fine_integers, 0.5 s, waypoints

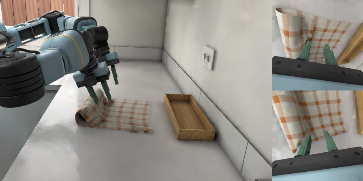R 551 15 98, 36 17 -92, 93 -12 34, 37. L 577 212 90, 30 -25 -92, 93 -12 34, 37. Base. Camera 595 -844 433, 8 94 -33, 100 -7 6
55134,1507,9813,21857,19982,5830,3743,57729,21221,8980,20924,17748,1005,3690,0,0,0

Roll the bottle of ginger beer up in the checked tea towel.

52733,1686,12255,24017,16271,7747,7823,52996,23540,12603,21535,16938,830,5988,5,4,0
